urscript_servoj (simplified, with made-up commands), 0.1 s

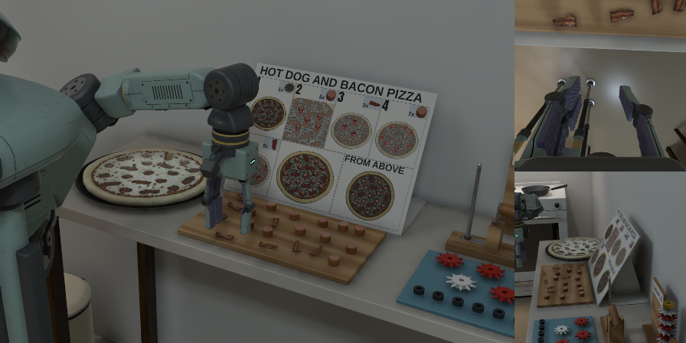R joints -22 108 63 117 60 104 77, 499 -247 110, -1 0 -100, 0 -100 0, 51. Torso joints 564. Camera -501 -775 711, 82 39 -41, 44 -90 3
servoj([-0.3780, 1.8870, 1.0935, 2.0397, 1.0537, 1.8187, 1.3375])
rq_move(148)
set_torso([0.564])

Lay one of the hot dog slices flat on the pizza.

servoj([-0.4266, 1.8721, 1.1585, 1.9720, 1.1215, 1.8077, 1.4805])
rq_move(187)
set_torso([0.565])
